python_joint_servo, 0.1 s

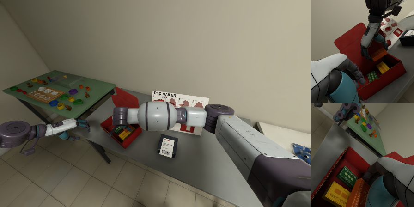R joints 80 13 -90 105 28 -77 45, 592 210 921, 20 -21 -96, 70 72 -1, 80, tips 22 5 153, 30 105 155, 6 105 155. L joints 39 99 -57 119 141 -13 -69, 496 438 965, 19 -16 -97, -74 63 -25, 42, tips 21 -27 153, 30 -90 155, 6 -89 154. Torso joints 533. Base. Head 0 42. Camera 157 0 1516, 74 0 -67, 0 -100 0
right.servo_j([1.396, 0.227, -1.567, 1.836, 0.491, -1.336, 0.780])
right.gripper.move(0.080)
right.move_thumb(0.022, 0.005, 0.153)
right.move_index(0.030, 0.105, 0.155)
right.move_middle(0.006, 0.105, 0.155)
left.servo_j([0.682, 1.725, -1.002, 2.072, 2.456, -0.233, -1.199])
left.gripper.move(0.042)
left.move_thumb(0.021, -0.027, 0.153)
left.move_index(0.030, -0.090, 0.155)
left.move_middle(0.006, -0.089, 0.154)
torso.move(0.533)
base.move(0.000, 0.000, 0.000)
head.move(-0.002, 0.735)

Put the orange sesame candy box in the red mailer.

right.servo_j([1.404, 0.209, -1.564, 1.742, 0.531, -1.209, 0.673])
right.gripper.move(0.065)
right.move_thumb(0.022, 0.019, 0.153)
right.move_index(0.030, 0.095, 0.155)
right.move_middle(0.006, 0.100, 0.154)
left.servo_j([0.684, 1.724, -1.004, 2.072, 2.459, -0.234, -1.201])
left.move_index(0.030, -0.089, 0.155)
